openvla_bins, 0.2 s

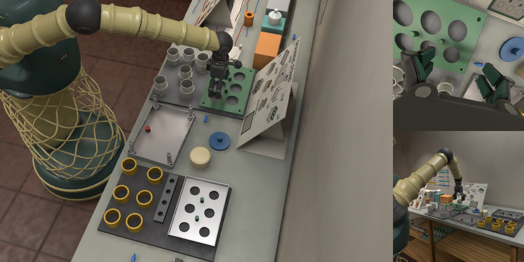R 89 -181 1638, 0 58 81, -29 78 -56, 99. Camera 1354, -1 -58 -82

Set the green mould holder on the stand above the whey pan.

146 109 157 128 126 126 225
